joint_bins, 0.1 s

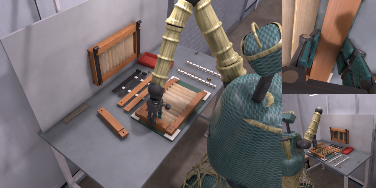R joints 149 14 21 139 -57 -27 94, 484 -135 50, 0 0 -100, 47 88 0, 43. Torso joints 597. Base. Camera 403 790 1127, 12 -71 -69, -99 -17 0

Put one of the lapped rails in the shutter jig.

128 128 128 128 128 128 128 132 128 128 128 128
